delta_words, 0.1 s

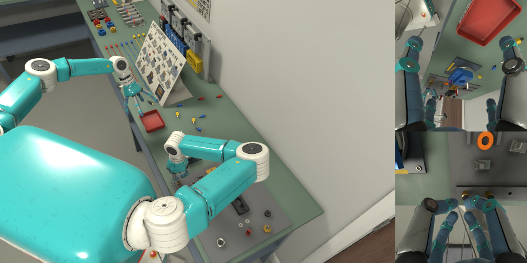R -51 976 565, 0 100 0, -30 0 -95, 17, tips 0 -15 123, 15 0 123, 0 15 123, -15 0 123. L -228 889 867, 37 90 -25, -14 32 94, 126, tips 0 73 123, 73 0 123, 0 -73 123, -73 0 123. Base. Camera 1057, 2 77 63, 100 -3 0

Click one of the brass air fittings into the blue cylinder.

R down 2 near 8 tipaway 0 close 1t500501500i500500500m500500500r500500500 L right 0 B500500500
